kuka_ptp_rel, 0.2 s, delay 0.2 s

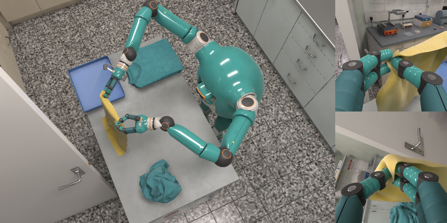R joints 137 81 -108 105 -120 18 31, 654 -159 399, 84 48 -25, 5 -53 -85, 0, tips 0 -6 146, 12 4 147, -12 4 148. L joints 108 59 -64 97 -127 38 -40, 670 15 398, 80 -56 -22, -58 -82 0, 0, tips 0 8 146, 12 -6 148, -12 -6 147. Torso joints 448. Base. Camera 737 611 1794, -20 -35 -92, -86 51 -1

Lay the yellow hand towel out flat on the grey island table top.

R: PTP_REL {A1 0.13, A2 1.57, A3 -1.89, A4 3.82, A5 0.91, A6 0.31, A7 -2.46}
L: PTP_REL {A1 -1.83, A2 1.06, A3 -0.25, A4 5.05, A5 -2.72, A6 2.70, A7 4.30}
L: GRIP(0.5)
SET_torso({t1 3.5})
